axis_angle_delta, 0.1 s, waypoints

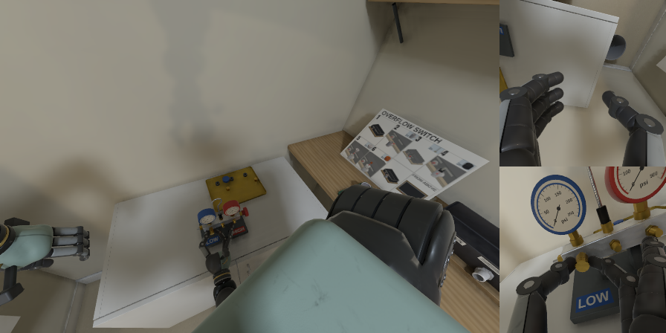R 424 -112 86, 95 -32 0, -31 -90 -32, 13, tips 0 -17 144, 23 82 144, 0 14 146, -23 84 142. L 501 212 318, 19 -4 -98, 19 98 0, 52, tips 0 36 145, 23 -34 147, 0 -34 147, -23 -34 147. Base. Head -40 46. Camera 115 -50 758, 53 -45 -72, -64 -77 0

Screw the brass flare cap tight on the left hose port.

right position: -0.1 0.0 0.0; rotation: -0.94 0.34 0.00 11.8; gripper: 1.4; thumb: 0.0 -0.1 0.0; index: 0.0 0.2 -0.1; middle: 0.0 0.1 0.0; ring: 0.0 0.4 -0.1
left position: 0.0 -0.1 0.0; rotation: -0.97 0.16 0.16 0.1; gripper: 5.3; thumb: 0.0 0.0 0.0; index: 0.0 0.0 0.0; middle: 0.0 0.0 0.0; ring: 0.0 0.0 0.0
base: 0.0 0.0 0.0
head: 0.1 0.0
